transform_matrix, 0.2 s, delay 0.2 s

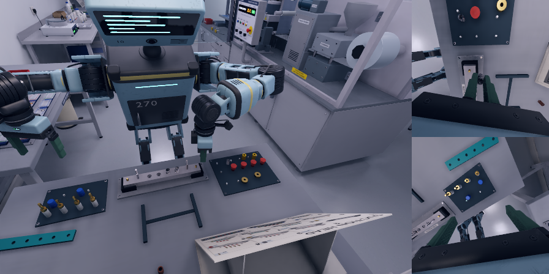R 386 -382 212, 0 0 -100, -35 -94 0, 110. L 457 118 136, 0 0 -100, 97 -25 0, 14. Base. Camera 947 -57 657, -73 27 -63, 30 95 6
right matrix: 0.937 -0.350 0.004 0.386 -0.350 -0.937 0.002 -0.382 0.003 -0.004 -1.000 0.212; gripper: 0.110
left matrix: 0.251 0.968 -0.004 0.457 0.968 -0.251 0.003 0.118 0.002 -0.004 -1.000 0.136; gripper: 0.014
base: 0.000 0.000 0.000

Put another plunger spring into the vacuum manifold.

right matrix: 0.937 -0.350 0.005 0.386 -0.350 -0.937 0.003 -0.381 0.004 -0.005 -1.000 0.212
left matrix: 0.252 0.968 -0.003 0.434 0.968 -0.252 -0.002 0.018 -0.003 -0.002 -1.000 0.126; gripper: 0.000
